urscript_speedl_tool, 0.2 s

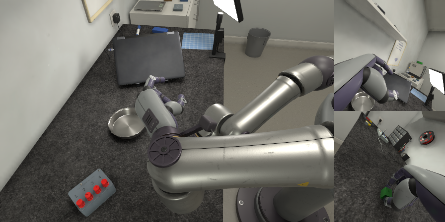R 20 643 271, -24 97 -4, -67 -20 -72, 0, tips 13 32 136, 24 66 137, 6 32 86, -11 27 75. L -1 343 380, 33 38 86, 80 37 -47, 24, tips 17 -19 137, 25 -83 138, 6 -36 99, -11 -30 88. Camera 667, -2 74 67, 100 2 0

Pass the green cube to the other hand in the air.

speedl(in_tool([-0.025, -0.002, -0.127, -0.07, 0.01, -0.03]), a=5) # right
rq_move(255) # right
set_thumb([0.005, 0.001, -0.005]) # right
set_index([0.000, 0.000, 0.000]) # right
set_middle([0.000, -0.002, -0.007]) # right
set_ring([0.000, 0.001, -0.005]) # right
speedl(in_tool([0.000, 0.000, 0.000, 0.00, 0.00, 0.00]), a=5) # left
rq_move(198) # left
set_thumb([0.000, 0.000, 0.000]) # left
set_index([0.000, 0.000, 0.000]) # left
set_middle([0.000, 0.000, 0.000]) # left
set_ring([0.000, 0.000, 0.000]) # left
